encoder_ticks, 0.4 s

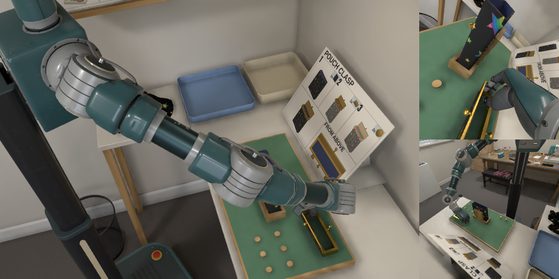R joints 47 51 -85 40 -39 57 67, 488 -391 50, 0 0 -100, 32 95 0, 6, tips 15 36 125, 24 57 126, 6 57 125, -10 40 66, -21 39 60. Torso joints 906. Base. Camera -58 -823 1066, 34 61 -72, 82 -57 -9
2579,2623,1082,2508,1605,2693,2811,6,15,36,125,24,57,126,6,57,125,-10,40,66,-21,39,60,906,0,0,2048

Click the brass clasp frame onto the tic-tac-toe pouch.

2578,2622,1082,2503,1605,2696,2808,0,18,61,114,21,44,121,5,45,120,-10,40,63,-21,39,58,906,0,0,2048
